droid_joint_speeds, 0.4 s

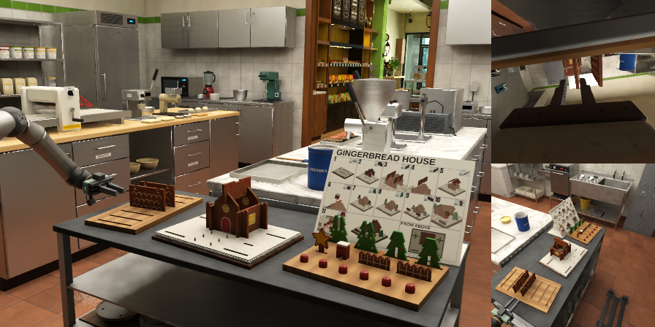R joints -26 78 -17 63 -59 86 -40, 662 -31 66, 3 -99 -13, 100 3 5, 26. Torso joints 580. Base. Camera -553 -1304 525, 84 50 -20, 51 -86 1

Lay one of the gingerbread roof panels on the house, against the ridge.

[0.00, 0.03, -0.05, 0.07, -0.12, -0.09, -0.06, 0.77, 0.000, 0.000, 0.000, 0.000]
